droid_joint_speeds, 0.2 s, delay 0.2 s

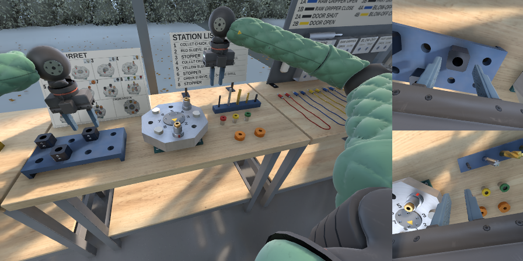R joints 89 65 -72 113 -84 105 -118, 688 -380 170, 1 0 -100, -22 -97 -1, 26. L joints 98 44 -91 114 97 -91 61, 698 134 102, 0 0 -100, -16 -99 0, 58. Torso joints 490. Base. Camera 138 -37 458, 69 -31 -66, -41 -91 0

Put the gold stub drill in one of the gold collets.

[-0.11, 0.28, 0.04, -0.16, -0.09, -0.04, -0.46, 0.76, 0.00, 0.00, 0.00, 0.00, 0.00, 0.00, 0.00, 0.47, 0.000, 0.000, 0.000, 0.00]
